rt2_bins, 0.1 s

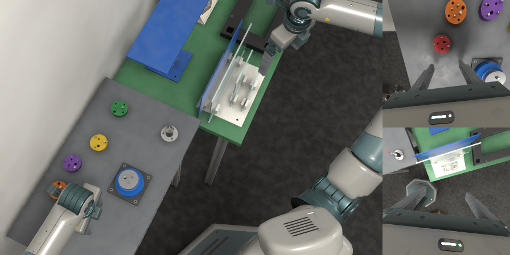R 456 -415 301, 0 0 -100, 0 -100 0, 128. L 492 277 47, 0 0 -100, 51 -86 0, 80. Base. Camera 173 246 1373, 25 -28 -93, -65 -75 5

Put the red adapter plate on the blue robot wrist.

0 128 128 128 128 128 128 0 137 135 126 128 128 128 96 128 128 128
